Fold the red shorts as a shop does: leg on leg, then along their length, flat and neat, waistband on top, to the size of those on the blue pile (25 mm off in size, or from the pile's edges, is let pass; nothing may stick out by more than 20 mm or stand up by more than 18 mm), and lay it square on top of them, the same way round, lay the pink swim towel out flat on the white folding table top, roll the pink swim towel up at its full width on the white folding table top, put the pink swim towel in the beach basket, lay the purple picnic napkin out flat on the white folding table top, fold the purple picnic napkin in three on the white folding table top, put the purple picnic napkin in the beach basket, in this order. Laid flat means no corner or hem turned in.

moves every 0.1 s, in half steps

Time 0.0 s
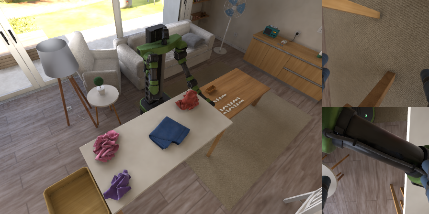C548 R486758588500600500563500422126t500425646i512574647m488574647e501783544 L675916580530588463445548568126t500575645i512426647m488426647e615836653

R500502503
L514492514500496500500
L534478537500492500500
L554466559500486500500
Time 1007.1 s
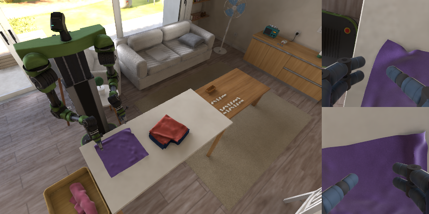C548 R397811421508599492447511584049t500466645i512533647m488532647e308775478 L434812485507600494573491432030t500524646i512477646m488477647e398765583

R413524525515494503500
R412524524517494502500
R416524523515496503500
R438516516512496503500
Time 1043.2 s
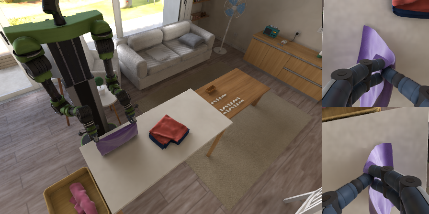C548 R403767409503600494444507583000t500488645i512499646m488500646e326752468 L460772456505600495572493431000t500517643i512505644m488504644e408752540

R517526474 L520526474
R517526474 L519526475
R517526474 L519526475
R519526475 L517526474
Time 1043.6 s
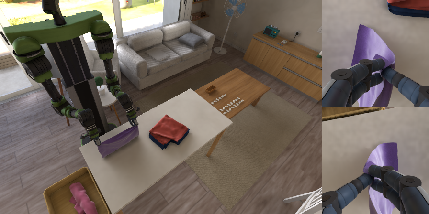C548 R406771405504600494444507583000t500488645i512499646m488500646e328752467 L463776452505600495572493431000t500517643i512505644m488504644e409752537

R519528475 L517526474
R519528475 L519526475
R519528475 L519526475
R519528475 L519526475
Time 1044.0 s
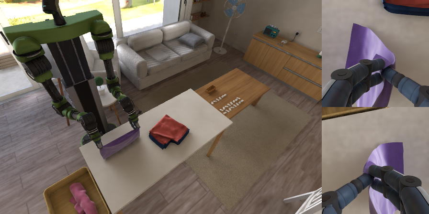C548 R409776401503600494444507583000t500488645i512499646m488500646e331751465 L467781447505600495572493431000t500517643i512505644m488504644e411752534

R519528475 L517528476
R516528475 L517528476
R516530475 L517528476
R514530476 L517528476
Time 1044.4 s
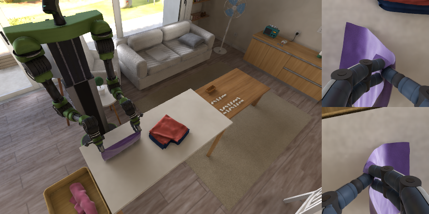C548 R412780397503600494444507583000t500488645i512499646m488500646e333751463 L470785444505600495572493431000t500517643i512505644m488504644e413751531

R516530475 L517530476
R516528475 L517530476
R515528478 L517528476
R510520484 L512520483
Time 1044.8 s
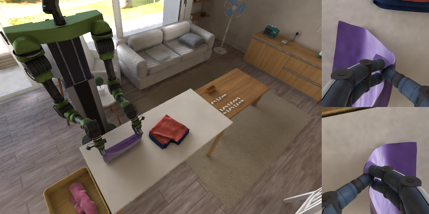C548 R415785393504600494444507583000t500488645i512499646m488500646e335750461 L473790440505600496572493431000t500517643i512505644m488504644e415751528

hold
hold
hold
hold
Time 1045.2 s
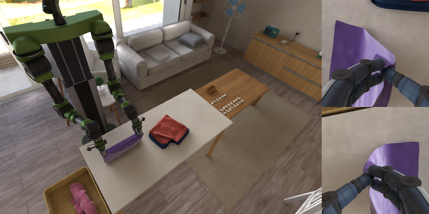C548 R416786393504600494444507583000t500488645i512499646m488500646e336750460 L473791439505600495572493431000t500517643i512505644m488504644e415751528

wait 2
L497498500
L496498501
hold
L497500500
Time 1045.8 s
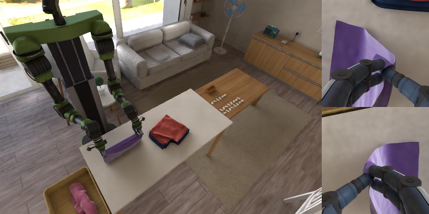C548 R416786393504600494444507583000t500488645i512499646m488500646e336750460 L473791440505600495572493431000t500517643i512505644m488504644e415751528

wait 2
R496500511 L498500507
R493500521 L497500515500502500500
R491498530 L495502522
R490496533 L494502525
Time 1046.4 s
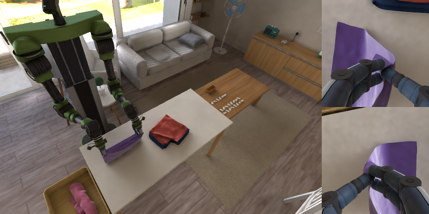C548 R415786395504600494444507583000t500488645i512499646m488500646e335751462 L473791441505600495571493430000t500517643i512505644m488504644e414751529

R490498536 L493502526
R490498536 L494502525500502500500
R492498535 L494502525
R490500533 L494504525
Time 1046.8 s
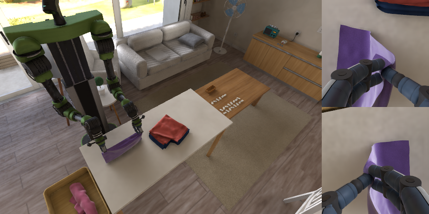C548 R414785401504600494444507583000t500488645i512499646m488500646e332751465 L472791446505600495571493430000t500517643i512505644m488504644e412751533

R488506530 L493506523
R484512525 L490512520
R483518521 L486516518
R485520520502498499500 L485516517
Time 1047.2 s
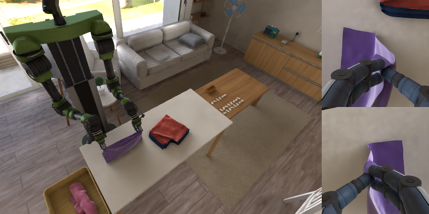C548 R412787406504600494444507583000t500488645i512499646m488500646e328752467 L471793449505600495571493430000t500517643i512505644m488504644e410752536

R485520520 L484516515
R482522519 L485516517
R482522519 L487516516
R482522519 L487518516
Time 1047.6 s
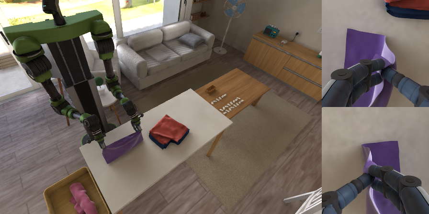C548 R410790409504600495443507582000t500488645i512499646m488500646e324752469 L469795452505600495571493430000t500517643i512505644m488504644e408752540

R484522518 L487518516
R484520518 L487518516
R484522518 L487518516
R485524520 L485522517
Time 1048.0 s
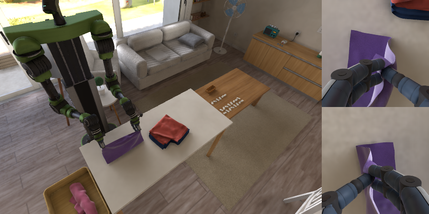C548 R407793412504600495443507582000t500488645i512499646m488500646e321752472 L467798455505600495571493430000t500517643i512505644m488504644e406752543

R485526520 L485524517
R483528521 L485524517
R482528519 L485526517
R484528518 L487526516
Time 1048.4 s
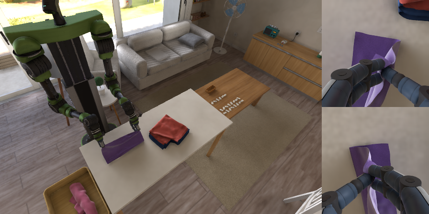C548 R405797416504600495443507582000t500488645i512499646m488500646e317752474 L465802458505600495571493430000t500517643i512505644m488504644e404752546

R484530518 L487526516
R484528518 L485524517
R485528520 L485524517
R485526520 L487522516
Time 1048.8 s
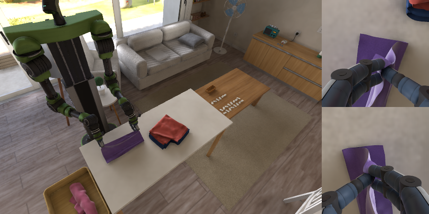C548 R403801419504600495443507582000t500488645i512499646m488500646e313751475 L463805460505600495571493430000t500517643i512505644m488504644e403751549

R489520511 L490518510
L494510505
hold
hold
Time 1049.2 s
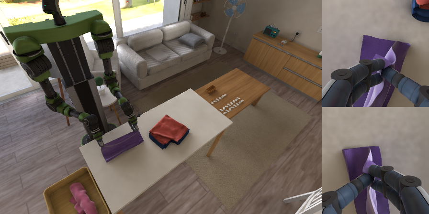C548 R401804421504600495443507582000t500488645i512499646m488500646e311751476 L462808462505600495571493430000t500517643i512505644m488504644e402751551

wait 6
R504492492 L504492492
R510484484 L509484485
R515476478 L514476482
R517474476 L515476480
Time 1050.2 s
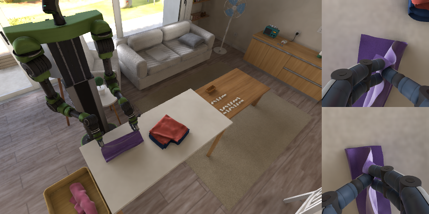C548 R402802419504600495443507582000t500488645i512499646m488500646e313751475 L463806461505600495571493430000t500517643i512505644m488504644e403751549

R519474475 L514474482
R517474476 L514472482
R517474476 L514472482
R517474476 L515474480
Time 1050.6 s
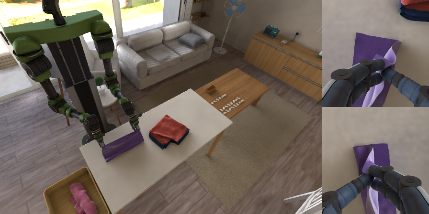C548 R406798415504600495443507582000t500488645i512499646m488500646e317752473 L465802458505600495571493430000t500517643i512505644m488504644e404752546

R515476478 L515474480
R517474476 L515474480
R517474476 L514474482
R517474476 L514474482
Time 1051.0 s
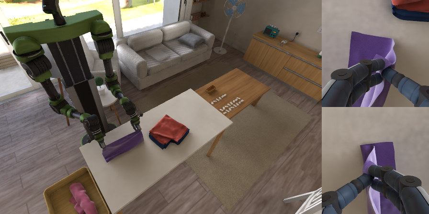C548 R408794412504600495443507582000t500488645i512499646m488500646e322752471 L468797455505600495571493430000t500517643i512505644m488504644e407752542

R517478476 L515474480
R516482475 L515476480
R517486474 L514476479
R517486474 L512478480
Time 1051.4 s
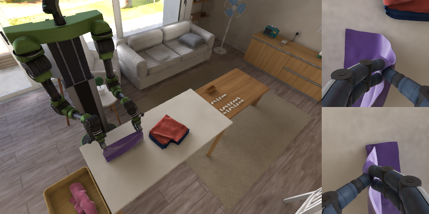C548 R411790408504600495443507582000t500488645i512499646m488500646e326752469 L470793452505600495571493430000t500517643i512505644m488504644e409752539

R519486475 L514480482
R519486475 L514478482
R519488475 L514480482
R517488474 L512480480
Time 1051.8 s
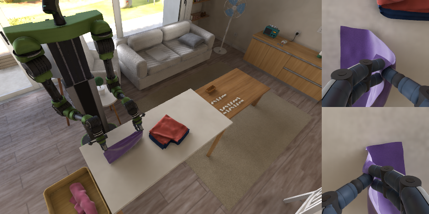C548 R415788404504600495443507582000t500488645i512499646m488500646e330751466 L473790449505600495571493430000t500517643i512505644m488504644e411752535

R517494474 L511486481
R516500475 L510494484
R516506475 L509500485
R517508476 L509500485
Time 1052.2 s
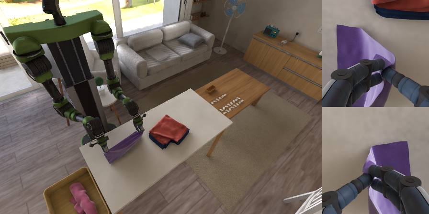C548 R417788400504600495443507582000t500488645i512499646m488500646e334751463 L475788447505600495571493430000t500517643i512505644m488504644e413751532

R517508476 L509502485
R515508480 L507502489
R504504492 L499502498
R492498506 L491498507
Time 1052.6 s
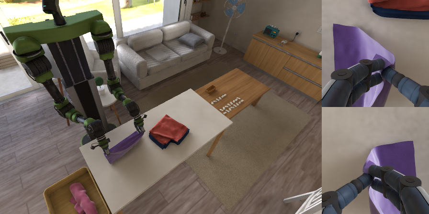C548 R420789397504600495443507582000t500488645i512499646m488500646e337750461 L476789445505600495571493430000t500517643i512505644m488504644e414751531

R484496518 L482498516
R479494525 L481498520
R479494525 L479498522
R477496523 L479498522
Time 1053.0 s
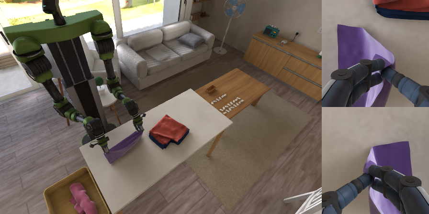C548 R417788401504600495443507582000t500488645i512499646m488500646e334751463 L474788448505600495571493430000t500517643i512505644m488504644e412752534

R479502522 L481506520
R481512520 L481514520
R481518520 L482520519
R482520519 L484522518
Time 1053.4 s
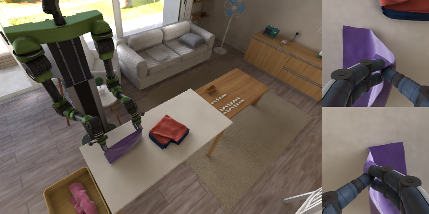C548 R415788404504600495443507582000t500488645i512499646m488500646e330751466 L471789451505600495571493430000t500517643i512505644m488504644e409752538

R482522519 L484522518
R482522519 L484522518
R482522519 L484522518
R482524519 L484522518
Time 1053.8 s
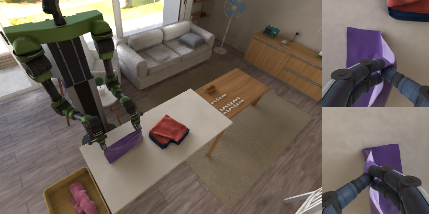C548 R412792408504600495443507582000t500488645i512499646m488500646e326752468 L468794455505600495571493430000t500517643i512505644m488504644e407752541

R484524518 L482524516
R482526519 L481526518
R482526519 L481526518
R482526519 L482528519
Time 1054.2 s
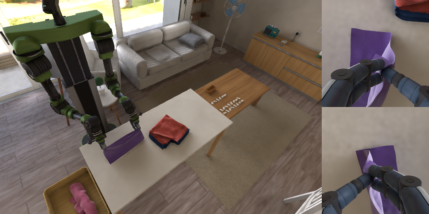C548 R409796411504600495443507582000t500488645i512499646m488500646e322752471 L466797458505600495571493430000t500517643i512505644m488504644e405752545

R484528518 L484528518
R484528518 L485528520
R482528516 L485528520
R481528518 L484528518
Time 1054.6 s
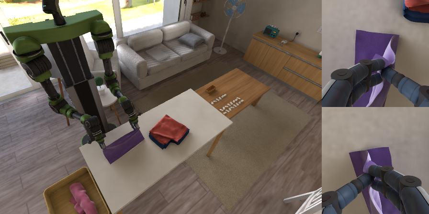C548 R407800414504600495443507582000t500488645i512499646m488500646e319752473 L464801461505600495571493430000t500517643i512505644m488504644e402751549

R481528518 L484528518
R484526518 L484526518
R487520513 L489518511
L492510506
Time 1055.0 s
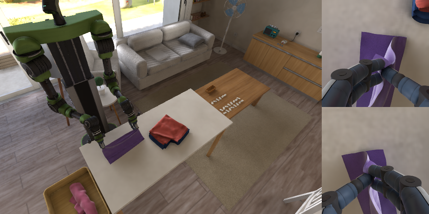C548 R404804417504600495443507582000t500488645i512499646m488500646e315752474 L461806464505600495571493430000t500517643i512505644m488504644e400751552

hold
hold
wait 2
R495510504 L494508502
R489518509 L491516507
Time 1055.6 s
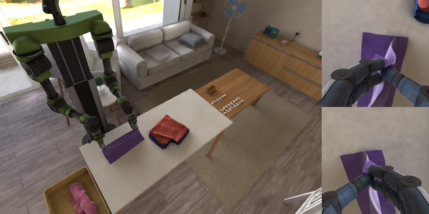C548 R404805418504600495443507582000t500488645i512499646m488500646e315751475 L461807465505600495571493430000t500517643i512505644m488504644e400751553

R484524515501500502500 L484522512
R482526516 L484524515501500502500
R482526516 L482524516
R482528516 L484526515
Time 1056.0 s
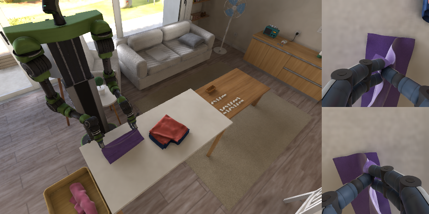C548 R401809420503600495443506582000t500488645i512499646m488500646e312751476 L458810467505600495571493430000t500517643i512505644m488504644e399750555

R484528515 L484526515
R484528515 L484524515
R483526514501500502500 L482524516
R481526515 L482524516
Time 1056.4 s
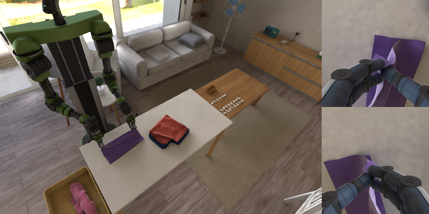C548 R399813423503600495443506582000t500488645i512499646m488500646e309751477 L456814470504600496571494430000t500517643i512505644m488504644e397749558

R481528515 L481526515501500502500
R482528516 L483526514
R482528516503500500500 L483526514
R482526516 L486526514503502500500
